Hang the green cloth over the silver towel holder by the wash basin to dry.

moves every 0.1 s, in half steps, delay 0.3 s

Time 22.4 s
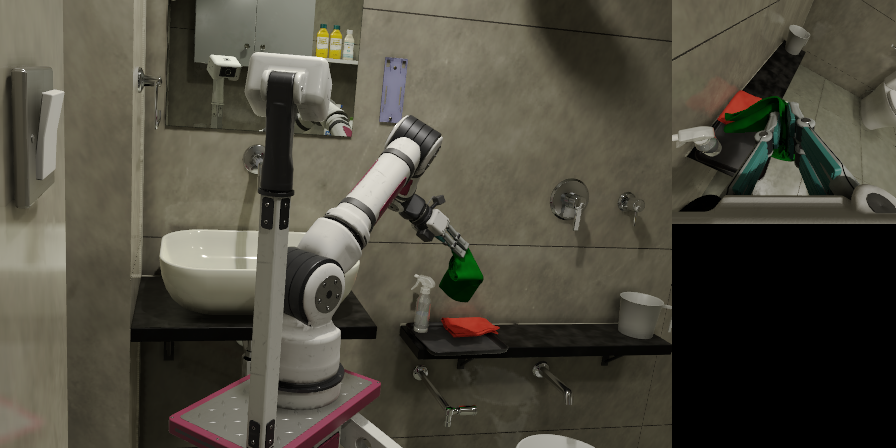C513 R592609682577558527551469420008e541532587

R493484495502492500500
R485472492502482498500
R478456488502474498500
R474452486502468498500
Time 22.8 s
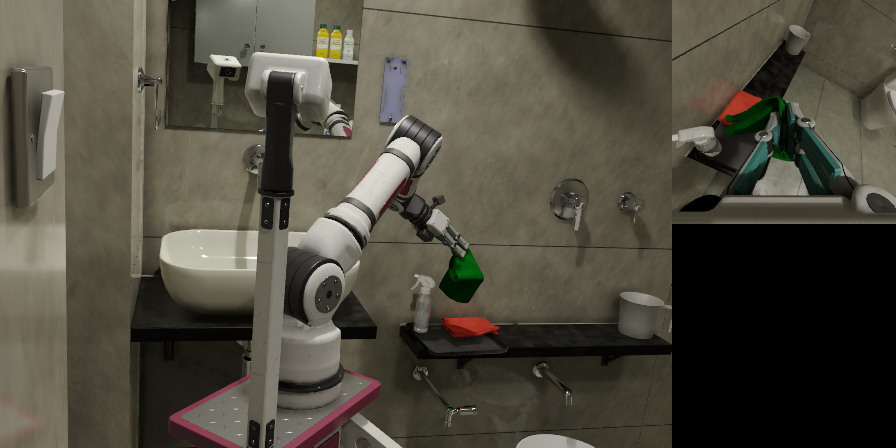C513 R592609682577558527551469420008e541532587

R470446485502462498500
R468446483502462498500
R468446485504464499500
R468446487504464499500
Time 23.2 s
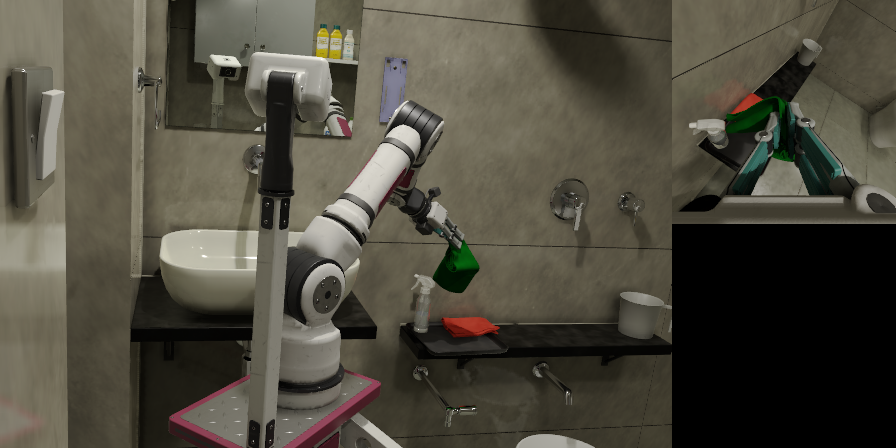C513 R587601680572556541564469430008e540522578

R468446487503462496500e489464440
R468446485503462496500
R468446483502462498500
R465442480502464498500
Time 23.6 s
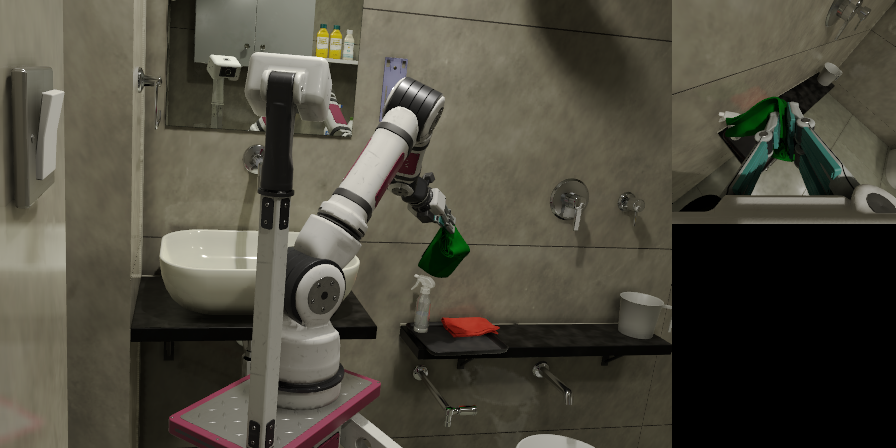C513 R580590677559554560580469449008e536511565

R462444482502464498500
R460442485502464498500
R458440487502464498500
R453434488502464498500
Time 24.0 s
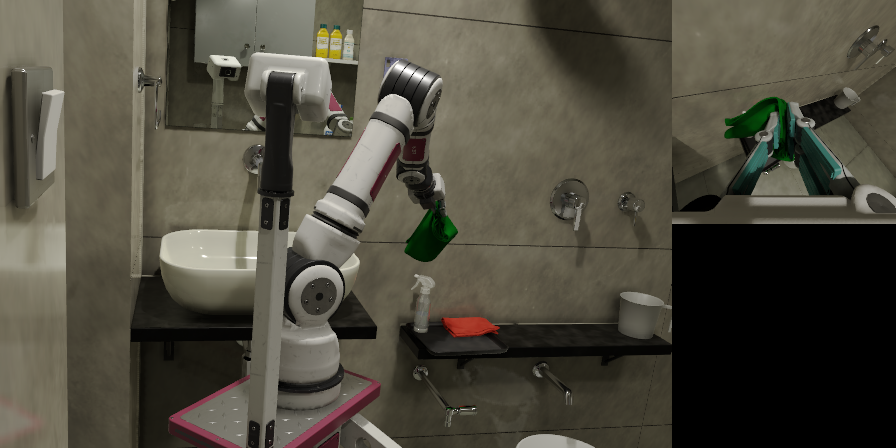C513 R572579674542551575590468472008e532504552

R452432486502466498500
R446428483500466500500
R444430483500466500500
R442426485500466500500
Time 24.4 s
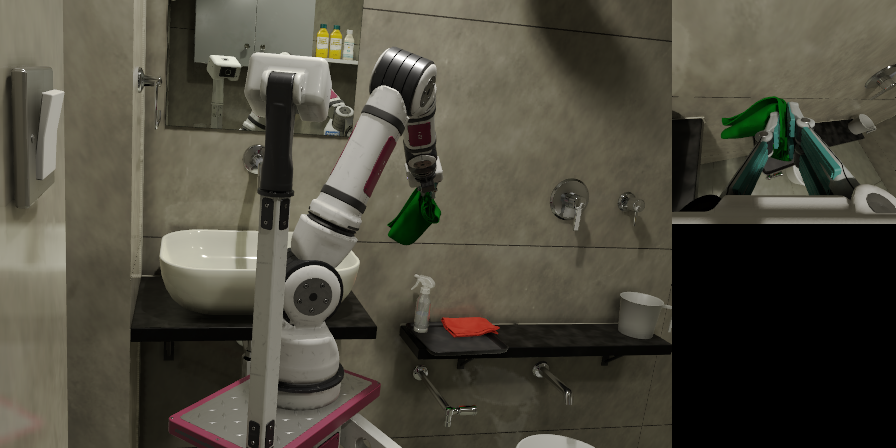C513 R563567671522550584594466496008e527499542

R437424486500468500500
R429422487500468502500
R423416486498468502500
R424412484498470502500
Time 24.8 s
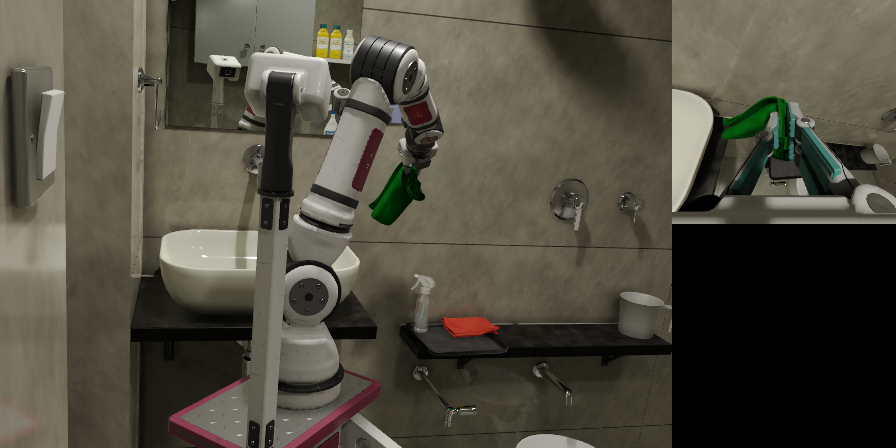C513 R550552667501550587592466519008e518495537

R420410483498468502500
R421412485498468502500
R421416487498468502500
R421418487500468502500
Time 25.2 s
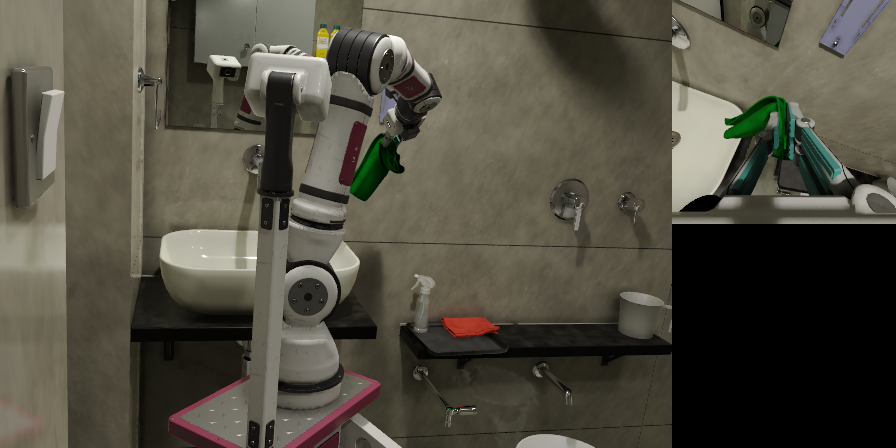C513 R534536664482552584586466539008e508493534

R415420488500468502500
R410426490500468502500e517502509
R407434489502466500500e522504512
R407440487502466500500e524506516
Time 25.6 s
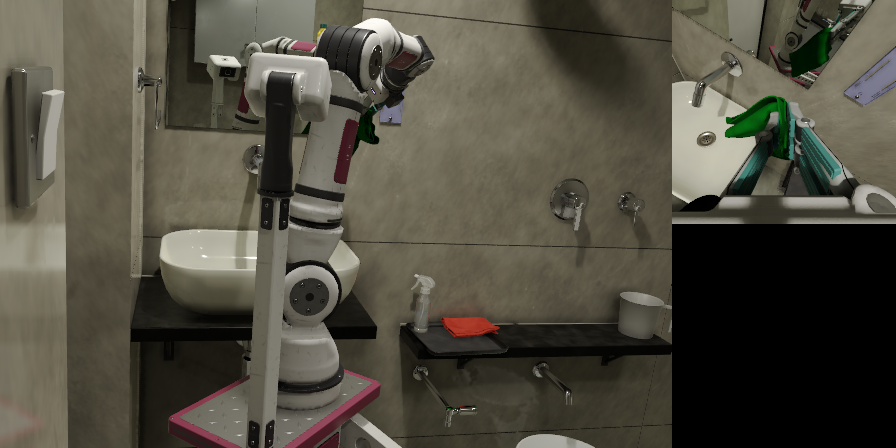C513 R516519661463553576574468558008e504492534

R401446488502466500500e527508523
R402452490502466500500e529510531
R398460490502464500500
R394466491502464500500
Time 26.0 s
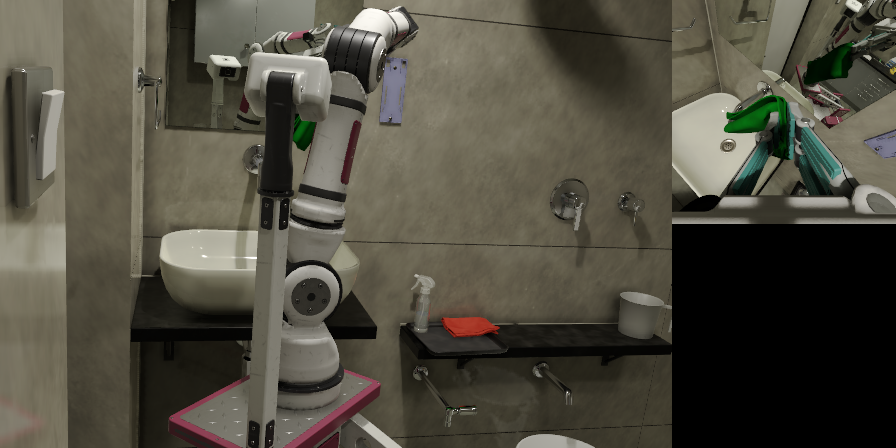C513 R495505658447554565559468574007e507493537

R392472493504464499500
R391476495504464499500
R390480492504462499500
R394482493504464499500
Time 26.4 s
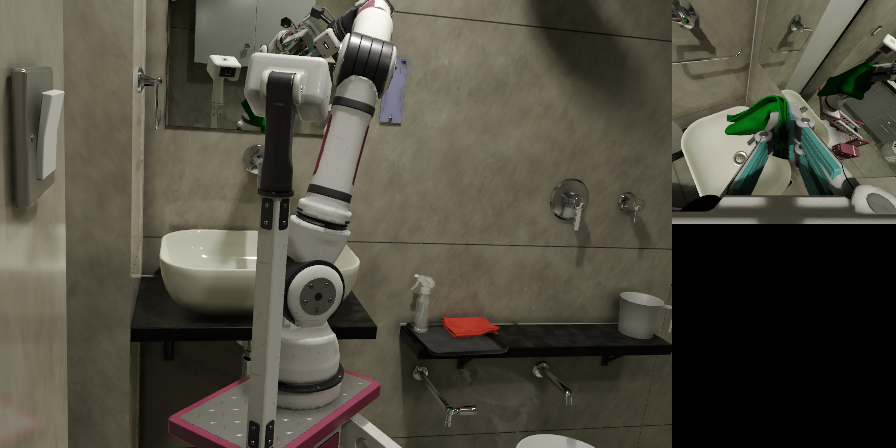C513 R473497657433554550538466586007e512495545

R414486494504472501500
R440490494504480501500
R472492496502488500500
hold
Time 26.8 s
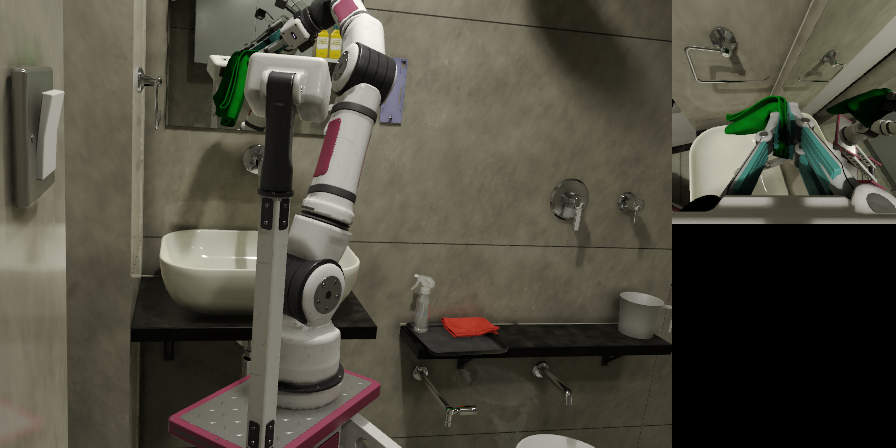C513 R449494656422554532513463592007e511500560

hold
hold
R501496496
hold
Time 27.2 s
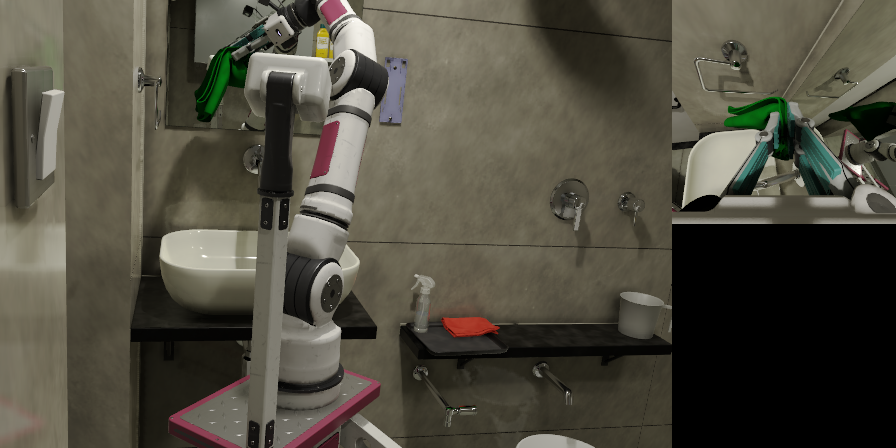C513 R441493655420554525504462593007e509502566

hold
hold
hold
hold
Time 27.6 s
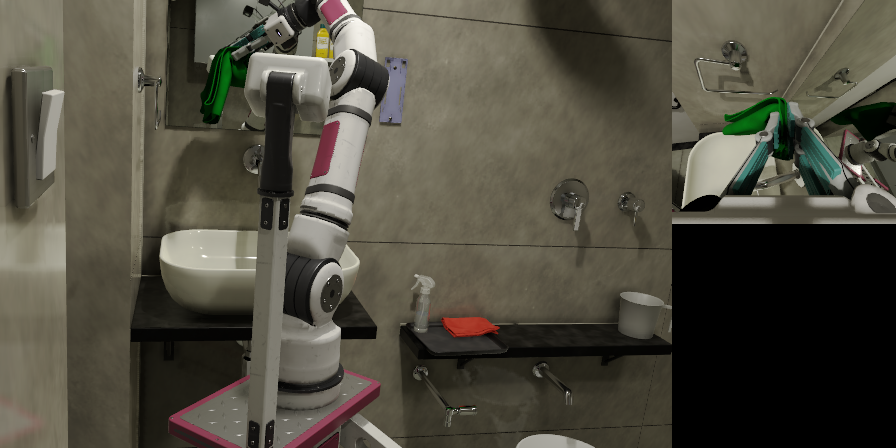C513 R441493655420554526504462593007e509502566

hold
hold
hold
hold
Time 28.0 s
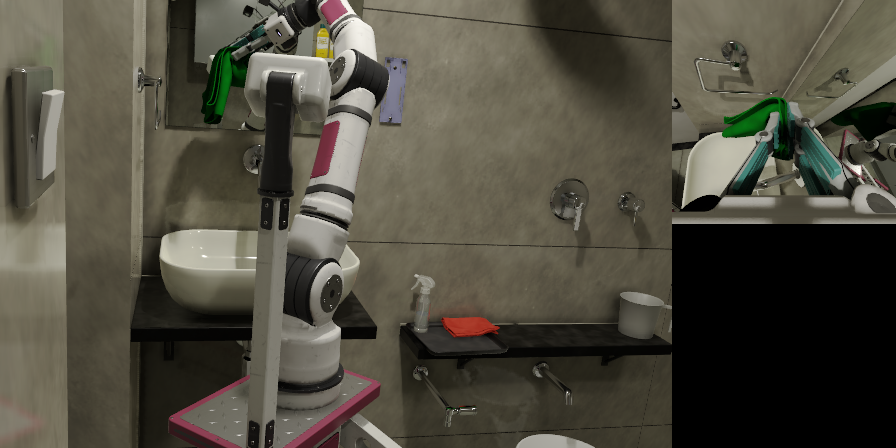C513 R441493655420554526504462593007e509502566

hold
hold
hold
hold
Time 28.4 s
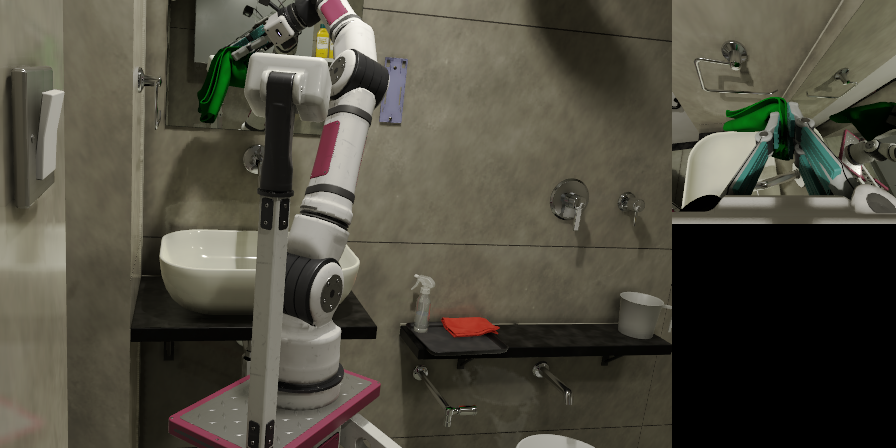C513 R441493655420554526504462593007e509502566

hold
hold
hold
hold
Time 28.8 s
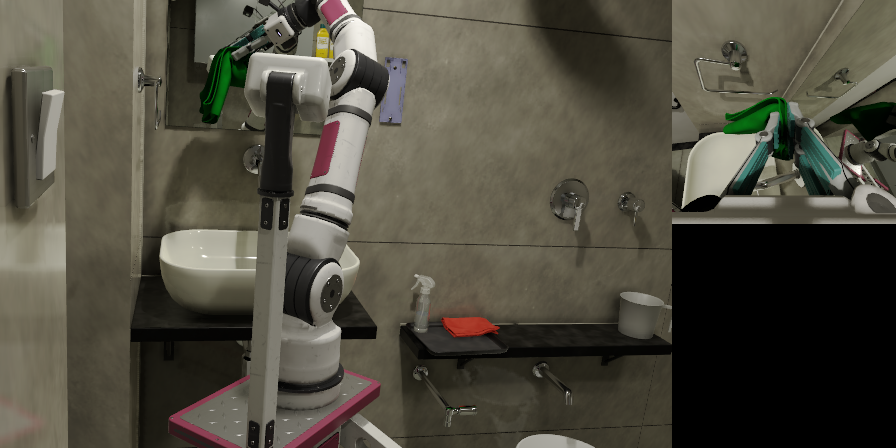C513 R441493655420554526504462593007e509502566

hold
hold
hold
hold
